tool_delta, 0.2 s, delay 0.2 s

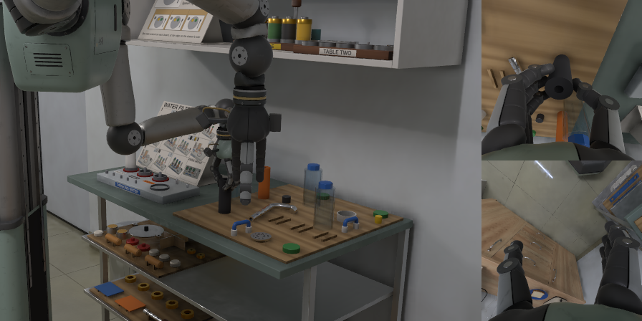R 19 293 1033, 0 100 0, 4 0 100, 126, tips 0 -75 145, 23 74 147, 0 74 147, -23 74 147. L -36 509 1795, 1 100 0, -73 1 69, 34, tips 0 23 144, 23 -20 145, 0 -28 147, -23 -19 145. Base. Camera 614, 1 23 97, 100 -2 0

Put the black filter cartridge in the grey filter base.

R500500500i500500500m500500500r500500500 L496519473496498497485t500491497i500503499m500514497r500500500 B500500500
